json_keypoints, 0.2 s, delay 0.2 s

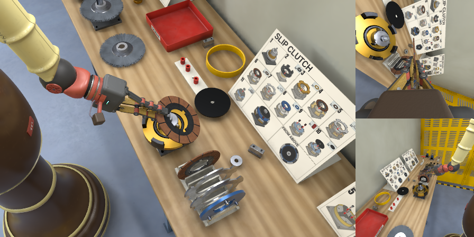R 607 -66 263, 83 -9 -55, 54 -6 84, 4. Base. Camera 609 -535 962, 5 53 -84, 99 -10 0
{"arm": {"points": [507.7, -54.3, 328.2, 601.1, -64.9, 252.7, 613.9, -66.4, 272.4]}, "base": [0.0, 0.0, 0.000]}

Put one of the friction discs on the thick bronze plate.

{"arm": {"points": [481.2, -46.8, 296.9, 589.6, -52.6, 244.8, 596.7, -53.1, 263.5]}, "base": [-0.2, -0.1, 0.000]}
